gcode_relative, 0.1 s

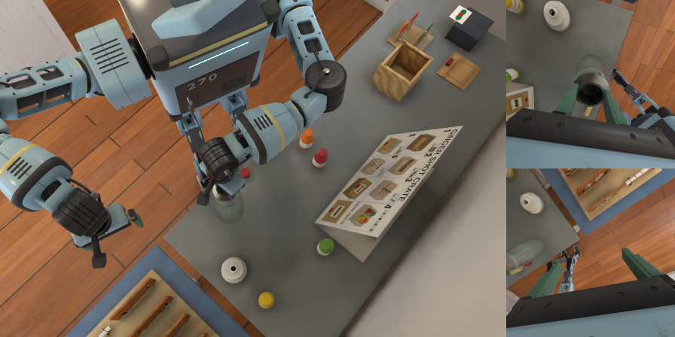R 399 -422 308, 0 0 -100, 0 -100 0, 110. L 392 -131 233, 0 0 -100, -94 -35 0, 45. Base. Camera 720 -220 1219, -32 17 -93, 47 88 0

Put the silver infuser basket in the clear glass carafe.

T2 G91 G1 X0.0 Y0.0 Z0.0 A0.0 B0.0 C0.0 S34.7
